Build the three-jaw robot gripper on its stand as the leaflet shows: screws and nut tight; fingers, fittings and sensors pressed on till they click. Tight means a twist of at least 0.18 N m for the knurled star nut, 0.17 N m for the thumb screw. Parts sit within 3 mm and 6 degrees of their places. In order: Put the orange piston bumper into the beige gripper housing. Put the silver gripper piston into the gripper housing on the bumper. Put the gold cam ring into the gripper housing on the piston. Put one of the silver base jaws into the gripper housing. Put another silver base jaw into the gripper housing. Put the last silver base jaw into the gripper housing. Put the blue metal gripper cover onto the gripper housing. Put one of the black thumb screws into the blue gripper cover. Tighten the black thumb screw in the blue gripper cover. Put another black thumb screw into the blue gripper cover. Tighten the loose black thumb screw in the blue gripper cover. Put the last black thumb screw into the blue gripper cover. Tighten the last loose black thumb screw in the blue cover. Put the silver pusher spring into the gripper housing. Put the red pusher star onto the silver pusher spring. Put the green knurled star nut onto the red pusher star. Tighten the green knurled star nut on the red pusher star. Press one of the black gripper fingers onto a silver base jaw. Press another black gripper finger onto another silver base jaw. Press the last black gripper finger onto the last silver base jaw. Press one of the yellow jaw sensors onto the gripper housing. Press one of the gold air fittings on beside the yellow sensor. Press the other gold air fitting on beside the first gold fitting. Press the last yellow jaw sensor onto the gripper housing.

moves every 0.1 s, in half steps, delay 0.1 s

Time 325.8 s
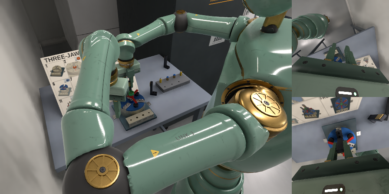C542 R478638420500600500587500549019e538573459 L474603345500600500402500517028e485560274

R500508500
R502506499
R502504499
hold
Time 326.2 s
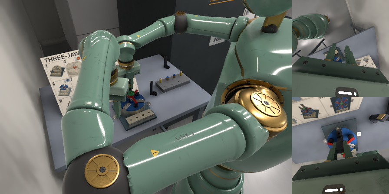C542 R478640420500600501587500549019e538574459 L474603345500600500402500517028e485560274

hold
hold
R502504499
R502510499
R500512500
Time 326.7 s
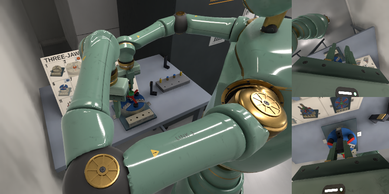C542 R478640420500600501587500549019e538575459 L474603345500600500402500517028e485560274

R500510500
hold
hold
hold
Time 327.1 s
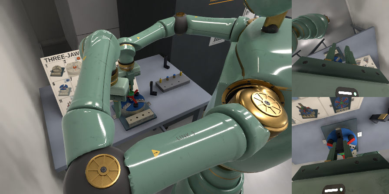C542 R478642420500600501587500549019e538575459 L474603345500600500402500517028e485560274

R500504500
R500502500
R500498500
R502496499
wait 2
R500496500500500500515
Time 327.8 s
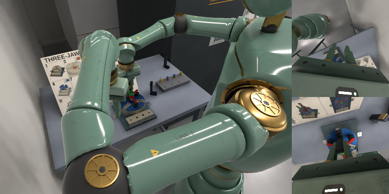C542 R478641420500600500587500549019e538575459 L474603345500600500402500517028e485560274

R500498500500500500513
hold
hold
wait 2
R502466499
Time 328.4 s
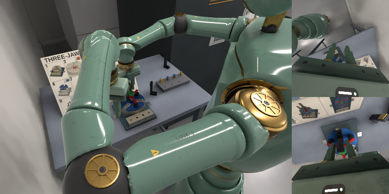C542 R478641420500600500587500549032e538575459 L474603345500600500402500517028e485560274

R503434501500494500500
R506420504500466500500
R511426507499436498500
R515444514499416498500
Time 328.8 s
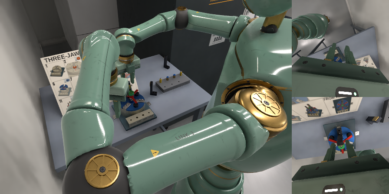C542 R479630420500600500582500558032e539568460 L474603345500600500402500517028e485560274

R522464520500406500500
R528482524500404500500
R531492529499402498500
R531500529499402498500
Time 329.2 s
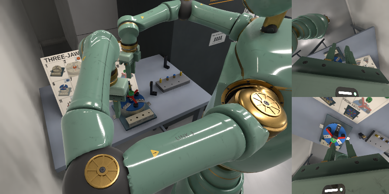C542 R483622424500600500529500596032e543560464 L474603345500600500402500517028e485560274

R531504527500402500500
R533508527499404498500
R531510527499404498500
R531512527500404500500
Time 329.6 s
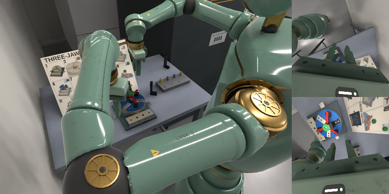C542 R489623430500600500458500591032e548557471 L474603345500600500402500517028e485560274

R531512527500404500500
R531514527499404498500
R528514526499402498500
R528516526499402498500
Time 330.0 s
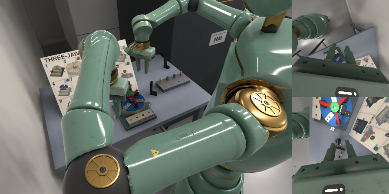C542 R496626436500600500409500541032e554556476 L474603345500600500402500517028e485560274

R530518525500404500500
R529520524500404500500
R527522522499404498500
R524524521499404498500
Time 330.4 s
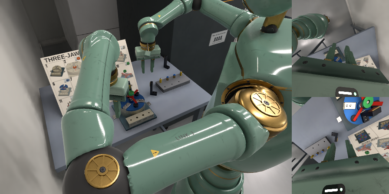C542 R502630441500600500404500471032e560556481 L474603345500600500402500517028e485560274

R522528520500404500500
R519536517500402500500
R515542512499408498500
R509544507499434498500
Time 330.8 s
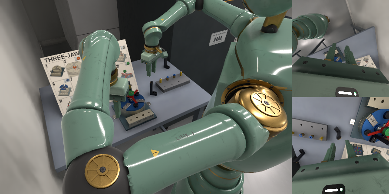C542 R506636446500600500447500415032e563557484 L474603345500600500402500517028e485560274

R503542503500462500500
R502526499500482500500
hold
hold
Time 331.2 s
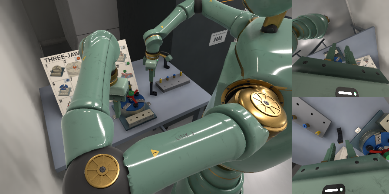C542 R507644446501600500480500402032e562560484 L474603345500600500402500517028e485560274

hold
R497510503501500502500
R495520504501498502500
R497526503
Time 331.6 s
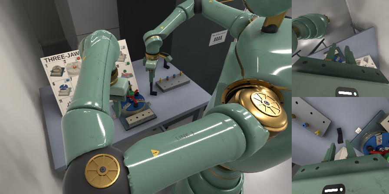C542 R507646447500600500480500402032e562561484 L474603345500600500402500517028e485560274

R498528501
R500534500
R500538500
R502534499
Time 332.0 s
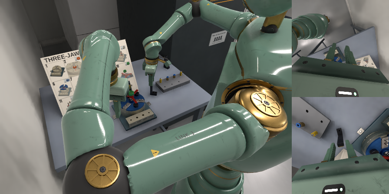C542 R507653447500600500481500402032e561565483 L474603345500600500402500517028e485560274

R502528499
R502520499
R500514500
hold
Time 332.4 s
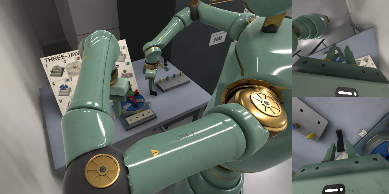C542 R507658447500600500481500402032e560568483 L474603345500600500402500517028e485560274

hold
hold
R502498499500500500468
hold
R500500500
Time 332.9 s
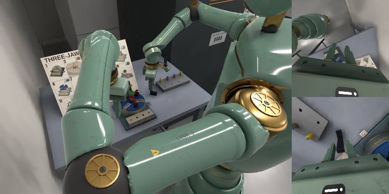C542 R507659447500600500481500402021e559569483 L474603345500600500402500517028e485560274

hold
R500496500
R500488500
R500476500
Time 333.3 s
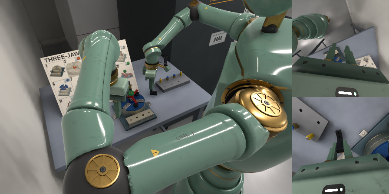C542 R507659447500600500481501402019e559569483 L474603345500600500402500517028e485560274

R502466499
R502462499
R502460499
R500468500
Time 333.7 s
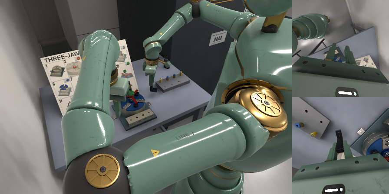C542 R507652447500600500481500402019e561565483 L474603345500600500402500517028e485560274

R502484499
hold
hold
R500498500
R495484491
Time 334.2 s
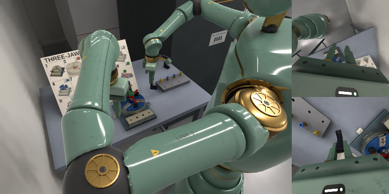C542 R507649447500600500481500402019e561563484 L474603345500600500402500517028e485560274

R488458479500496500500
R479438459500492500500
R470430438500490500500
R461430425500490500500
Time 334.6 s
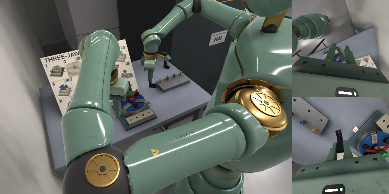C542 R504641443500600500483500401019e559559481 L474603346500600500402500517028e485560274

R457432420500488500500
R456438416500488500500
R454450412500488500500
R459486425500490500500
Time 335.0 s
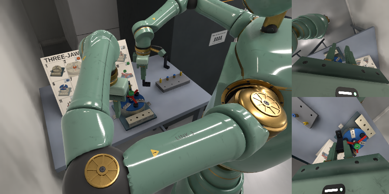C542 R495627426500600500492500400019e549551470 L474603345500600500402500517028e485560274

R471540449498492501500
R484568474
R495564493499498503500
R502540499
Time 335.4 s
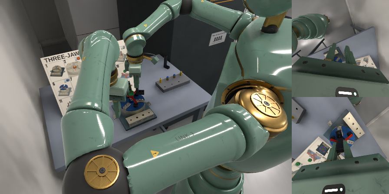C542 R488632414501600500497500400019e541555459 L474604345500600500402500517028e485560274

R504516501
hold
R501500502
R500500500
